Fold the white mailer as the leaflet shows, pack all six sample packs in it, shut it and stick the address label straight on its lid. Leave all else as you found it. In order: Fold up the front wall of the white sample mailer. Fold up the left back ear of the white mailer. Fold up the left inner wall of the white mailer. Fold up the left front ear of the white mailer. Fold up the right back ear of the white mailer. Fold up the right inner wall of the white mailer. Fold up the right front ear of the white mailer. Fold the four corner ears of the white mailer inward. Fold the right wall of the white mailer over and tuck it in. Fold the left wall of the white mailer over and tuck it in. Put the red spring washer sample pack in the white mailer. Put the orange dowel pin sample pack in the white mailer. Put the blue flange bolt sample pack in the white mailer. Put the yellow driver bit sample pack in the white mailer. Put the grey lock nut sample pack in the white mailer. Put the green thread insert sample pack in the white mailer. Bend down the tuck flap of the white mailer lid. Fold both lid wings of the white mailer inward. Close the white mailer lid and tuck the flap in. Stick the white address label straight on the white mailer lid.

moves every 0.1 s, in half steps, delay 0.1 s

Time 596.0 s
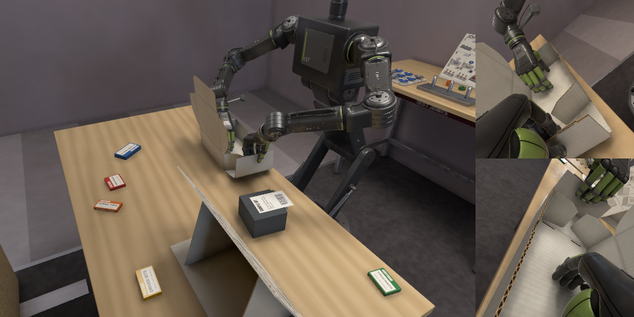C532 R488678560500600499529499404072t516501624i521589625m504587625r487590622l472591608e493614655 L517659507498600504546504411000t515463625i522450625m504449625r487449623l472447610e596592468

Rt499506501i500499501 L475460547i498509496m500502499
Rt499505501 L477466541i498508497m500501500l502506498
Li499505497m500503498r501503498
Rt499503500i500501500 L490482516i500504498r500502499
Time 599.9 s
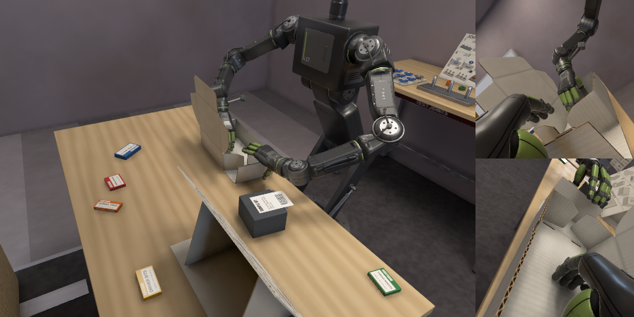C532 R489678560499600500529500404070t515503624i521588625m504588625r487590622l472591608e492614655 L517665505460576552546566440096t515512623i521394624m504394626r488393622l472395602e613617477

hold
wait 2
L496498502
hold
hold
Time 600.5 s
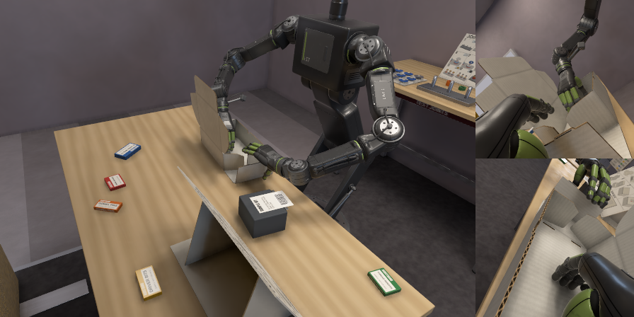C532 R489678560499600500529500404070t515503624i521588625m504588625r487590622l472591608e492614655 L517665505460576552546566440096t515512623i521394624m504394626r488393622l472395602e613617477

L498504505503500503500
L497514508510500507500
L493518514513500509500e490536526
L490514522511500510500e490540531
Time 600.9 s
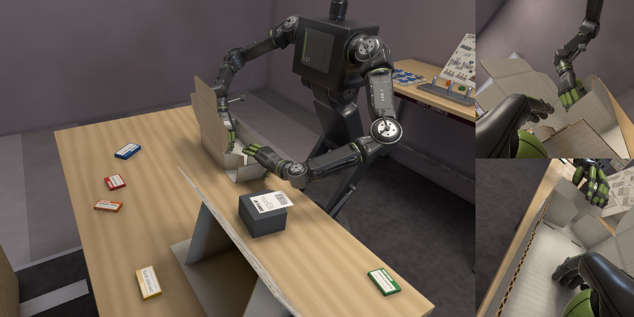C532 R489678560499600500529500404070t515503624i521588625m504588625r487590622l472591608e492614655 L517667507456570556543571444096t515512623i521394624m504394626r488393622l472395602e611621480

L487508530510500507500e492536530
L483500534507500506500e493532527
L484486533506500504500e499526522
L485468535e506520517
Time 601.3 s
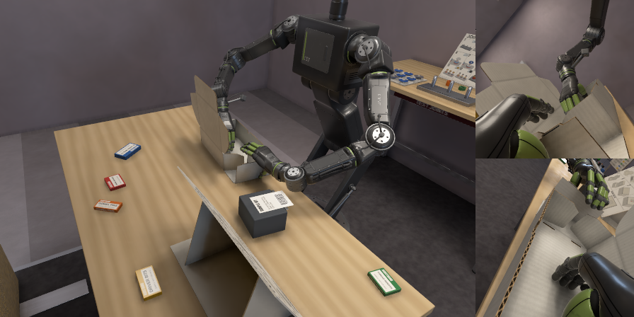C532 R489678560499600500529500404070t514503624i521588625m504588625r487590622l472591608e492614655 L514666513453566559540575448096t513518621i521394624m504394626r488393622l472395602e611627485

L481454535500500500500t502493503e508510507
L479454540497500497500t504488505
L478460543496500495500t504484506
L477468541491500491500t503489504
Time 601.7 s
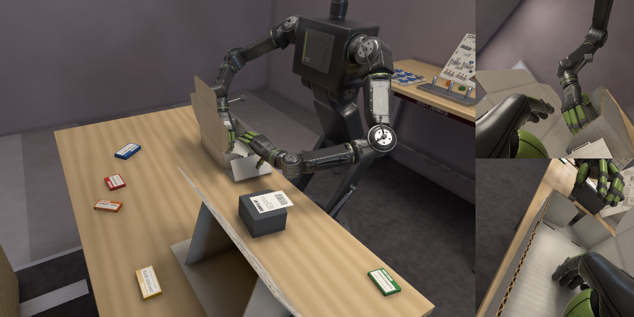C532 R489678560499600500529500404070t514503624i521588625m504588625r487590622l472591608e492614655 L511657520455568557542573446096t515513623i521394624m504394626r488393622l472395602e612627485

L477476541486500489500t502493502
L475484542483500488500
L477492541486500489500t501498501
L480498538490500492500t500501500
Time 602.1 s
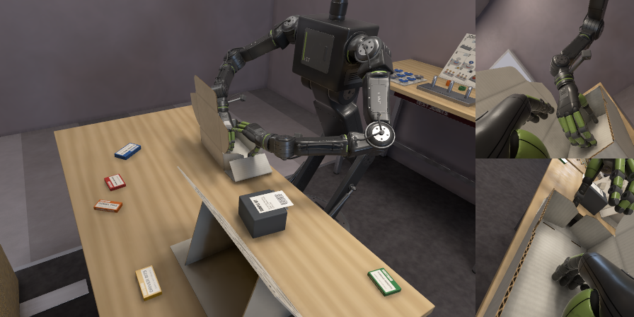C532 R489678560499600500529500404070t514503624i521588625m504588625r487590622l472591608e492614655 L506654528462578549548562438096t517506625i521394624m504394626r488393622l472395602e608623482

L486502526t499504499
Lt499505499
hold
hold
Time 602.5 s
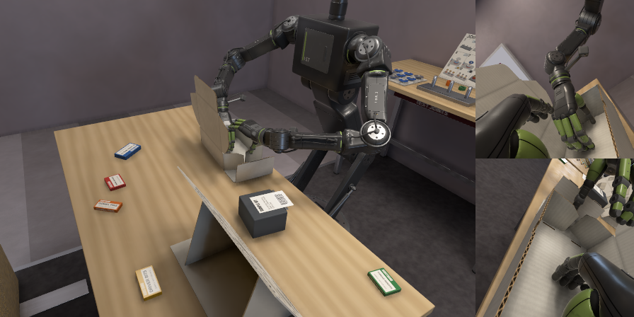C532 R489678560499600500529500404070t515503624i521588625m504588625r487590622l472591608e492614655 L505655531463580547549560437096t516511623i521394624m504394626r488393622l472395602e606623482

hold
L498498501
hold
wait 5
L499484498496500495500t499490502i500508502m500505500r500506500l500504502e497478484
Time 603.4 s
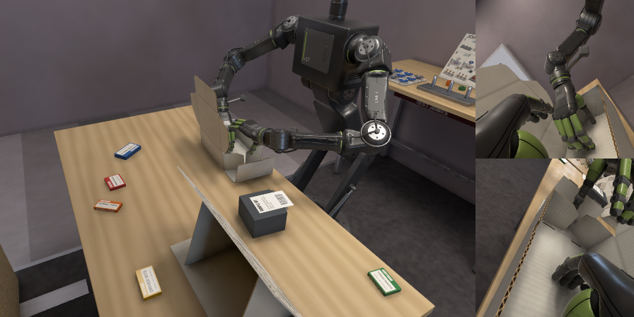C532 R489678560499600500529500404070t515503624i521588625m504588625r487590622l472591608e492614655 L505654531463580547548560437096t516512623i521394624m504394626r488393622l472395602e606623482

L499466498492500493500t499483501i500516501m500512499r500512500l500509505
L500458496490500493500m500511500r500512500
L502462495490500493500t500489500i500510500m500512500r500512500l500506503
L504466489490500492500t500487500i500511500m500512500r500512500l500509503
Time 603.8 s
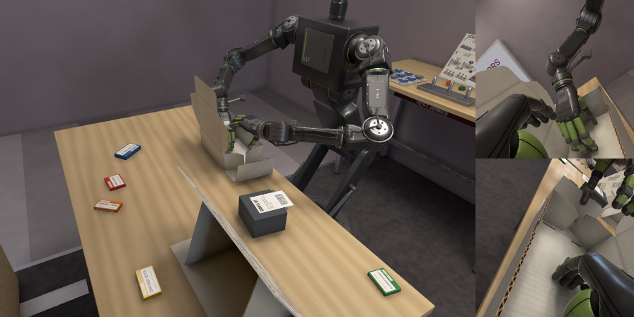C532 R489678560499600500529500404070t515503624i521588625m504588625r487590622l472591608e492614655 L505648530466584543551554433073t515496624i521410625m504405625r488405622l472404606e605615477

L506472484489502490500t500485500i500512500m500512500r500512500l500510502
L510480478487504491500t500487500i500511500m500512500r500512500l500511501
L513492474487506491500t500492500m500512500r500512500l500513500
L514500472487506491500t500499500i500505500m500505500r500505500l500511500
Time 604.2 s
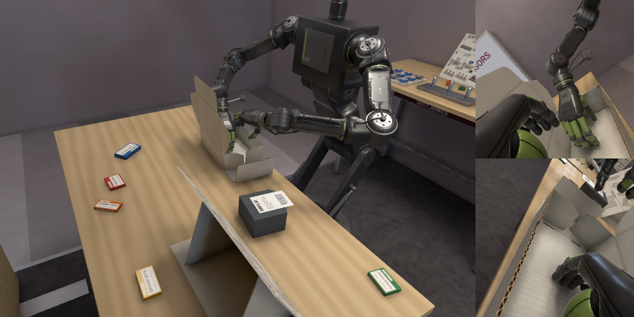C532 R489678560499600500529500404070t515503624i521588625m504588625r487590622l472591608e492614655 L508643525473590535553545428043t515480624i521423626m504421625r488421622l473417609e604609473

L513504470487506491500t500498500i500505500m500505500r500505500l500506500
L514506467487506491500t500498499i500503499m500501499l500503500
L515506469487506491500t501487497i500507498m500504499
L515506471487506491500t500497500i500503500m500501500
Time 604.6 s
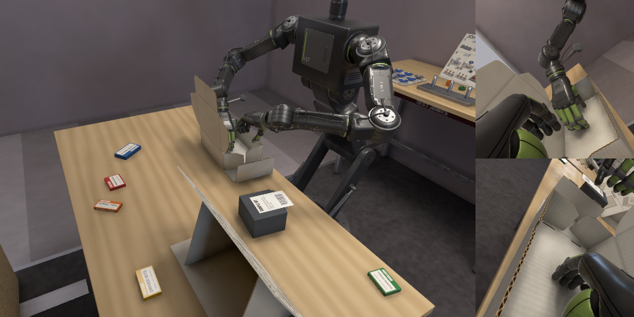C532 R489678560499600500529500404070t515503624i521588625m504588625r487590622l472591608e492614655 L511644518480594527552534422034t515477624i521429625m504427625r488428622l473426609e604605471

L513506470487506491500t501492499i500506500m500503500e500478491
L513506470487506491500t500507502i500497501m500500501
L515504469485506491500t500506501
L515506469485506491500
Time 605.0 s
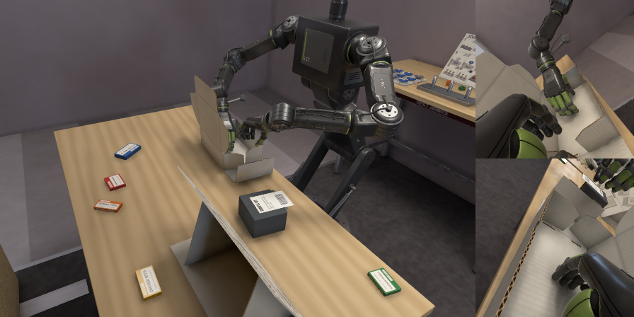C532 R489678560499600500529500404070t515503624i521588625m504588625r487590622l472591608e492614655 L515646511488597519550522417028t515473624i521432625m504429625r488428622l473426609e604601470

L513506470488506492500
L513506474490504492500
L510504478490504493500
L508504483491504495500
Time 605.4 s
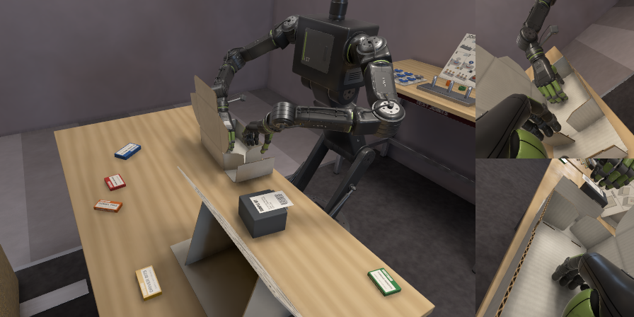C532 R489678560499600500529500404070t515503624i521588625m504588625r487590622l472591608e492614655 L518648504494599510548512413034t515478624i521429625m504428626r488428622l473426609e604599469

L505502487493502494500
L506502489494502496500
L504502489494502496500
L502500495
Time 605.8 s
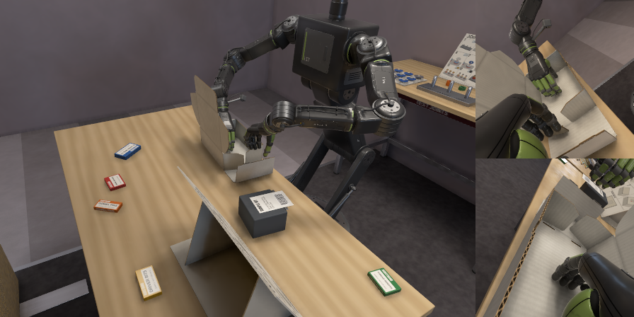C532 R489678560499600500529500404070t515503624i521588625m504588625r487590622l472591608e492614655 L520649500497600505547506412034t515478624i521429625m504428626r488428622l473426609e604599469

hold
hold
L499520503t500495500i500505500m500505500r500505500l500505500
L499540503
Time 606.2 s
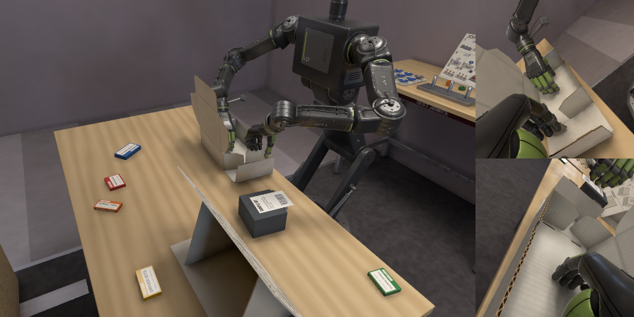C532 R489678560499600500529500404070t515503624i521588625m504588625r487590622l472591608e492614655 L520649499497600504547505412034t515478624i521429625m504429626r488428622l473426609e604599469

L498548501t500495500i500505500m500506500r500505500l500505500
L496546502t500497499m500501499r500503500l500503500
L497544503t501487496i500507498m500504498r500502500
L499544503t500497499i500502499m500502499
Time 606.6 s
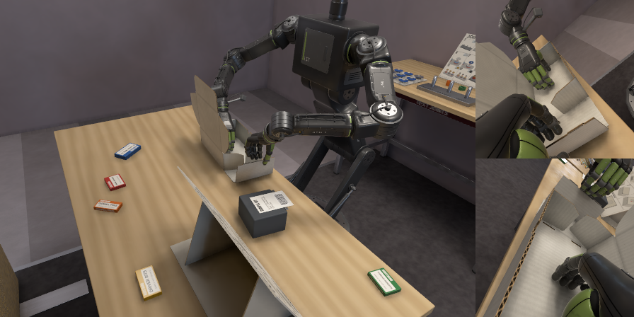C532 R489678560499600500529500404070t515503624i521588625m504588625r487590622l472591608e492614655 L520659500498600504547505412022t515471624i521435625m504434625r488434622l473432609e603603471

L496540502t501491498i500505499m500504500e495510504
L497536503t501487496i500507498m500504499
L497520503m500504499
Lt499510503i500495502m500497501
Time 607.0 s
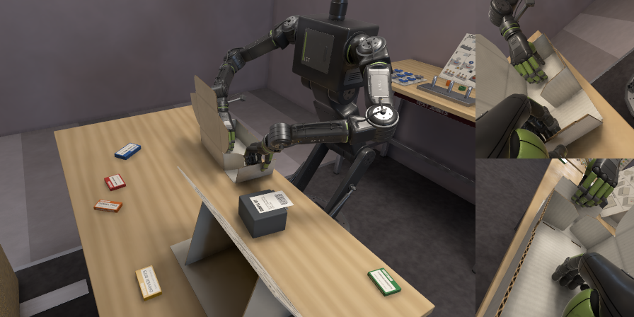C532 R489678560499600500529500404070t515503624i521588625m504588625r487590622l472591608e492615655 L520668500498600504546505412002t516458620i521442623m504439624r488435622l473433609e603606472

Lt498516505i500492503
Lt498516504i500492502
L498498501t500499501i500504500m500504500r500505500l500505500
Lt500493500
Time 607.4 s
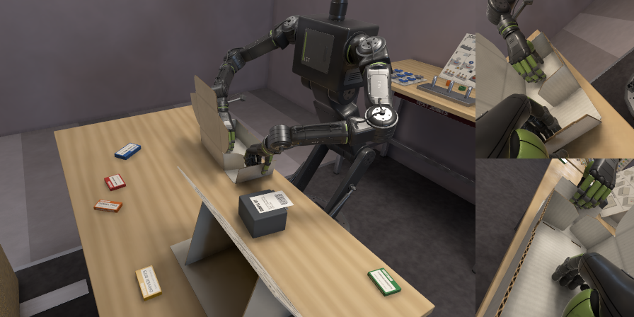C532 R489678560499600500529500404070t515503624i521588625m504588625r487590622l472591608e492615655 L520668500498600504546505412022t514473625i521435626m504436625r488435622l473433609e603606472

Li500507499r500505500l500505500
Lt500494500i500506500m500504501r500505500l500505500
Lt500495500i500505500m500504501r500505500l500505500
Lt500495500i500505500m500505500r500505500l500505500
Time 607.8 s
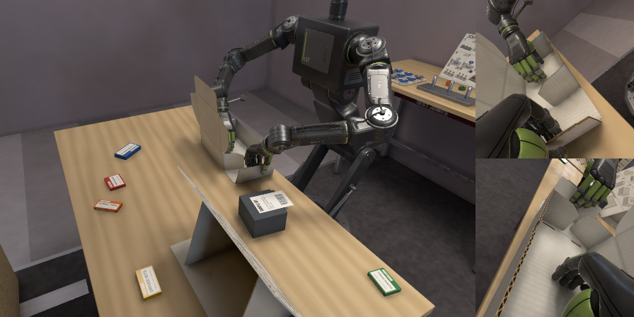C532 R489678560499600500529500404070t515503624i521588625m504588625r487590622l472591608e492615655 L520668500498600504546505412006t515464625i521443626m504442626r488442622l473440609e603606472

Lt500494500i500506500m500506500r500505500l500505500
Lt500497499i500502499m500502499r500507500l500507500
Lt501488496i500506497m500503498r500502499
Lt503479491i499510495m500505497r500504498
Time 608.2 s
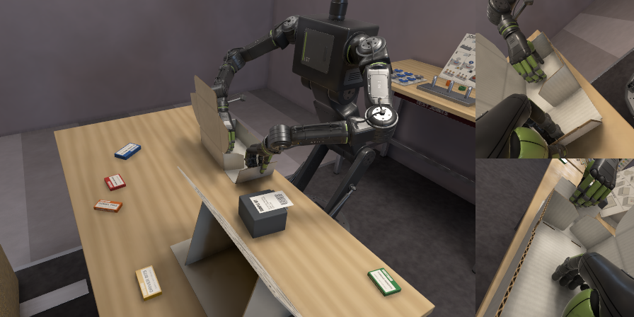C532 R489678560499600500529500404070t515503624i521588625m504588625r487590622l472591608e492615655 L520668500497600504546505412002t515462625i521446626m504445626r487447623l472447609e603606472

Lt503474488i499513494m500506496r501505498
Lt503476489r501505498
Lt503477490l500501499
hold
Lm501506498
L498498501
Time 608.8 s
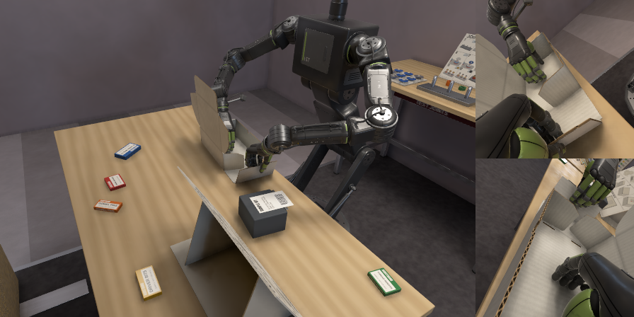C532 R489678560499600500529500404070t515503624i521588625m504588625r487590622l472591608e492615655 L520668500497600505546505411000t515460624i521446625m504445625r487446622l472449609e603606472

L496488506
R505534511 L494476511
L491464519
L486456528
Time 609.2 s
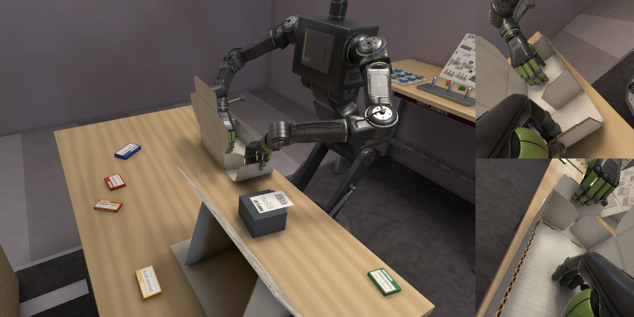C532 R489678560499600500529500404070t514503624i521588625m504587625r487590622l472591608e492615655 L519663502497600504546505411000t515460624i521447625m505446625r487446622l472448609e602604471

L482454537
L478454543
L476458548i499510496m500504498l502504499
L473454547m499502499
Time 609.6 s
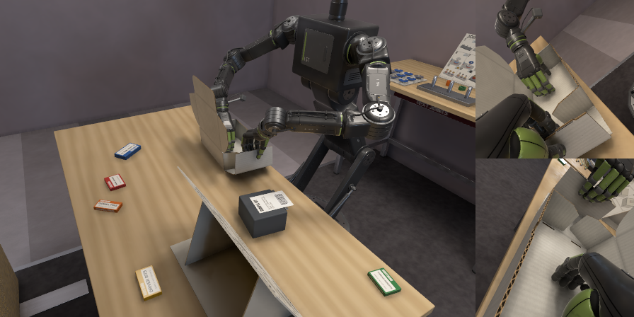C532 R489678560500600498529498404070t515501624i521587625m504586625r487590622l472591608e493615656 L516656510499600503546503411000t514463625i521449624m505448624r488447622l472445610e598603471

L481462535t504473488i499507497m499501499l503506498
Li500505498m500499500r500502499
Li500504499m500503499l503506498
Lm500503498
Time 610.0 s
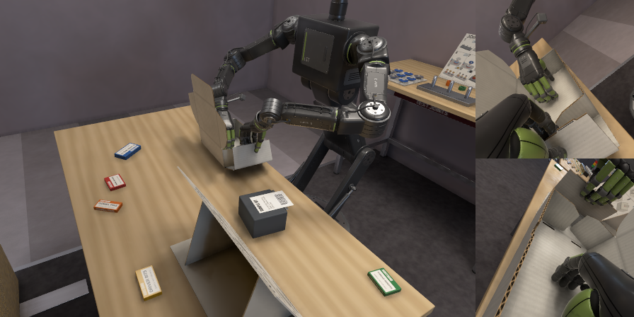C532 R489677560501600495529495404069t515502624i521586624m504585624r487590622l472591608e493615657 L515653513499600503546503411001t514465626i521450624m504448624r487448621l472444610e596602472

L492490510t503479493i500503499m500502499r500501500l502504499
Lt501492498i500501499m501500500l500502499
Lt500501500i500498500m500498501r500499500l500499500
Lt500503500i500495501m500496501r500497500l499496500
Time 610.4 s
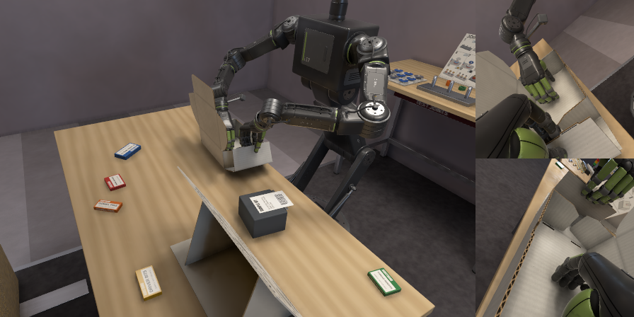C532 R489678560500600499529499404070t514503624i521588625m504588626r487590622l472591608e493615655 L514652514498600504546504411000t514464625i521450624m504448624r487448622l472445610e595602472

Rm500501500 Lt500508500i500492500m500493500r500491500l500491500
L498502501t501516499i500485501m500480501r500480501l500483499
Lt501525499i500475501m500476501r500471500l500475499
Lt501530499i500468502m500466501r500466500l499469497
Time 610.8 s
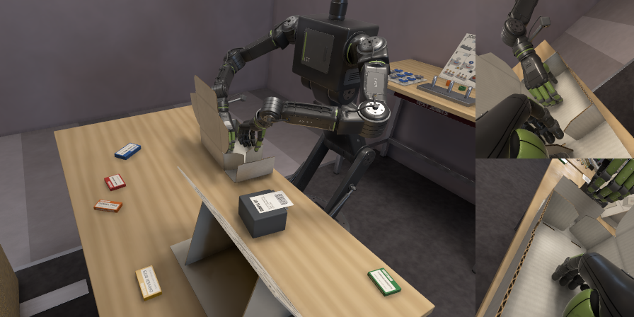C532 R489678560499600500529500404071t514503624i521588625m504588625r487590622l472591608e492615655 L513652514497600504547505412034t515481625i521433626m504430625r487428623l472426610e596602472

Lt501530499i500462499m500466500r501472500l500470493
Lr500480499l501483494
Lm500487499r500490499l501491495
Lt500504499i500496499r500493499
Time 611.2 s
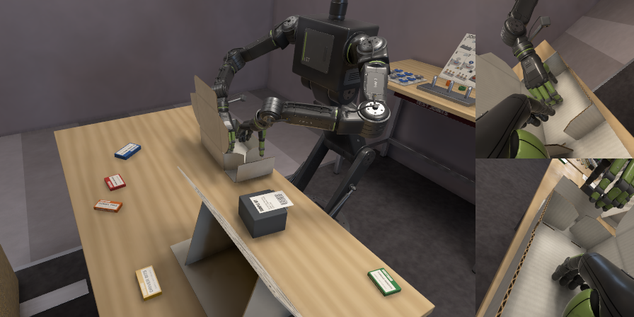C532 R489678560499600500529500404071t514503624i521588625m504588625r487590622l472591608e492615655 L513652514497600504547505412096t515510624i521396625m504396626r488397622l473398604e596602472

hold
Lm500499500
L500502500503498501500
L504512489515492509500
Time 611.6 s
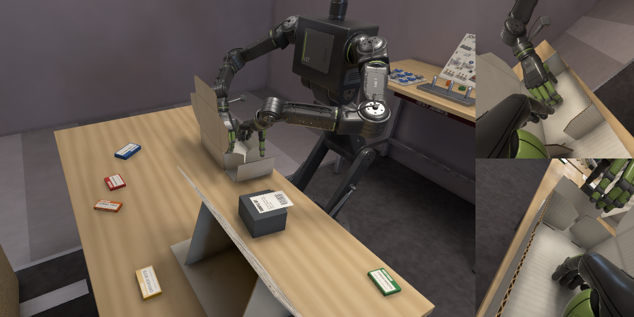C532 R489678560499600500529500404071t514503624i521588625m504588625r487590622l472591608e492615655 L514652514497600505547506412096t515512623i521395625m504394625r488394622l473398604e596602472

L509524476528486518500
L512532468535482524500
L511534471535480524500e562534511
L511534475535484524500
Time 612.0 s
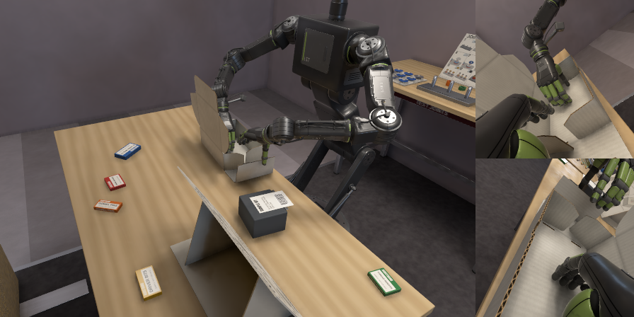C532 R489678560499600500529500404071t514503624i521588625m504588625r487590622l472591608e493615655 L515658509480594527554533423096t515512623i521395625m504394625r488394622l473398604e609609473

L509532481534492526500
L509532485535496528500
L508528488534498526500
L504518494521500517500
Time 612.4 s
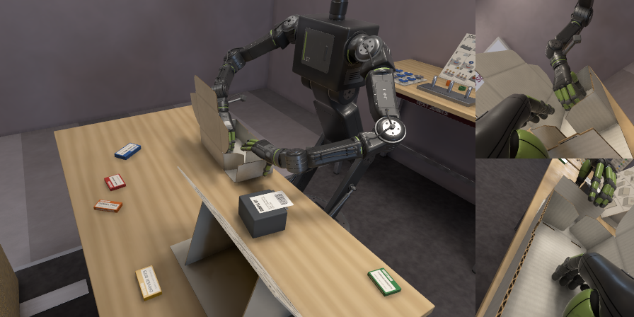C532 R489678560499600500529500404071t514503624i521588625m504588625r487590622l472591608e493614655 L517664506462578549548562438096t515512623i521395625m504394625r488394622l473398604e614620480

hold
L496500502
hold
L497502503500500500500
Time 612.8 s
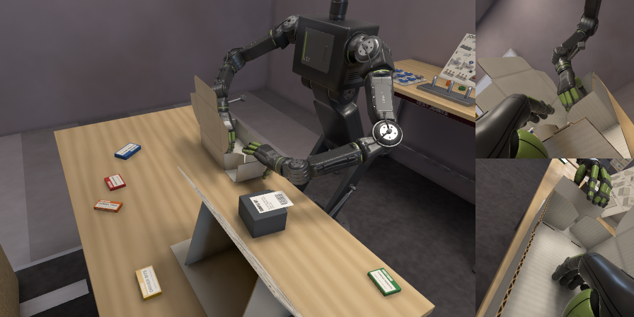C532 R489678560499600500529500404071t514503624i521588625m504588625r487590622l472591608e493614655 L517665506460576551546565440096t515512623i521395625m504394625r488394622l473398604e614622481

L496508506506500504500
L496516511510500508500
L492518517513500509500
L489514525511500510500
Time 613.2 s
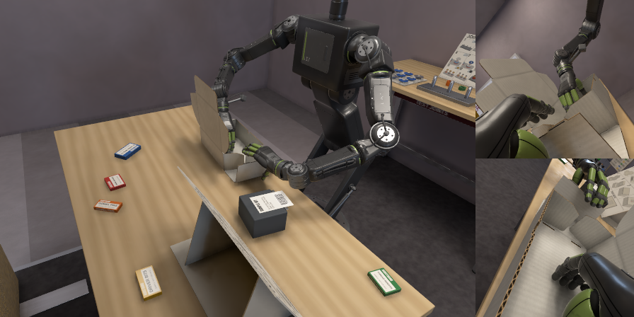C532 R489678560499600500529500404071t514503624i521588625m504588625r487590622l472591608e493614655 L516667508456570557543572445096t515512623i521395625m504394625r488394622l473398604e612626484

L485506531508500507500e489528525
L483498534507500506500
L483480534
L482462537t501495502
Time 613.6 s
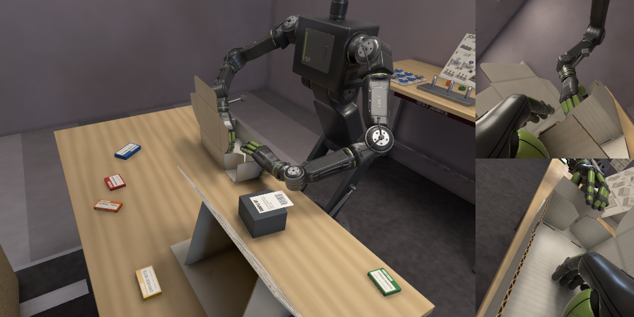C532 R489678560499600500529500404071t514502624i521588625m504588625r487590622l472591608e493615655 L514666513453566559540575448096t513522619i521395625m504394625r488394622l473398604e611629487

L481452540502502499500t503488505
L479456545498502496500t504482508
L475464551495500494500t505478509
L472472554491500491500t507474511
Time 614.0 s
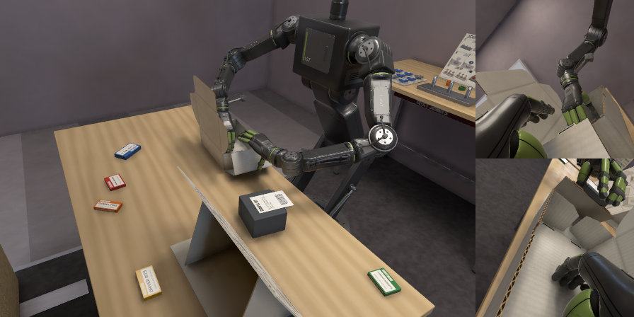C532 R489678560499600500529500404071t513501624i521587625m504587625r487590622l472591608e493614655 L511656519456570555543571444096t511526617i521395625m504394625r488394622l473398604e612626484

L472482554489500490500t507472510e478482486
L472488546486500489500t504485504e475478483
L478496539489500490500e475484489
L484500532493500494500t500503499
